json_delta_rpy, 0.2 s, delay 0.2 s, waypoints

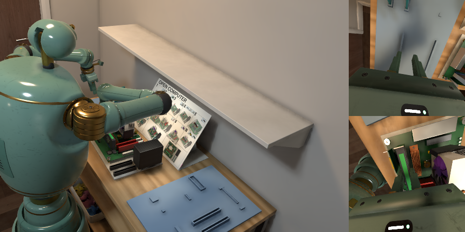R 343 18 100, 0 1 -100, 96 -28 0, 18. L 485 315 146, 20 -4 -98, -23 -97 0, 29. Base. Camera -404 -942 964, 68 51 -53, 66 -75 11

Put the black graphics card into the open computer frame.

{"right": {"position": {"x": -0.4, "y": -0.2, "z": -3.3}, "rotation": {"roll": 0.1, "pitch": -0.5, "yaw": 0.5}, "grip": 0.08}, "left": {"position": {"x": 0.1, "y": 0.6, "z": -0.2}}}
